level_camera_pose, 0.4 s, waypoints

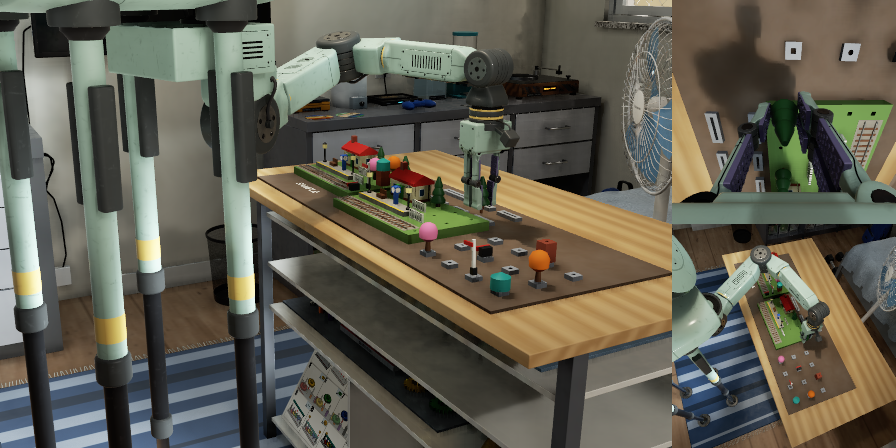R 281 397 1496, 0 100 0, -89 0 -46, 30. Base. Camera 478, 0 29 96, 100 0 0
R570599624500600500411500454030 B500500500

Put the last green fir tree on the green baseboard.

R567604632500600500412500453021
